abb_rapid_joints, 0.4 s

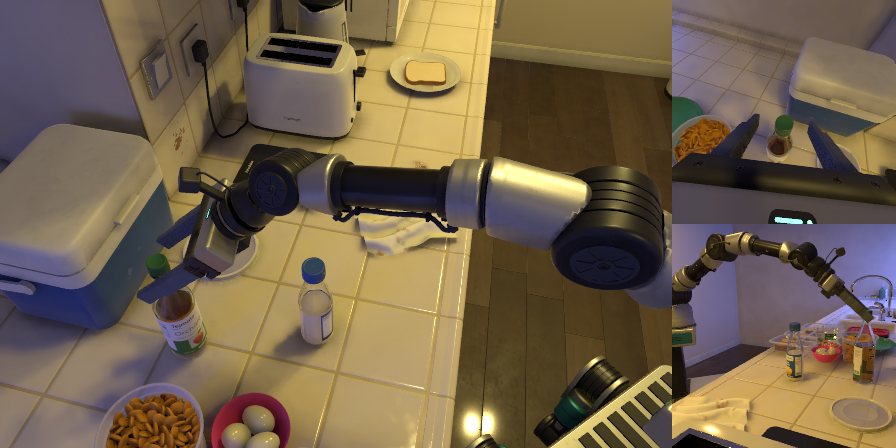R joints 48 55 -5 49 28 32 148, 619 -618 226, 62 -42 -67, -56 -83 0, 90. Torso joints 258. Camera 639 -72 853, -34 -57 -75, -86 52 -1
MoveAbsJ [47.6,54.7,-4.6,48.7,28.2,32.1,147.6], vmax, fine, tool0;
g_MoveTo 90.1;
Set_torso [257.6];

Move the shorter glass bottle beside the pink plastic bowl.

MoveAbsJ [48.9,59.7,-1.2,51.5,30.4,24.6,142.3], vmax, fine, tool0;
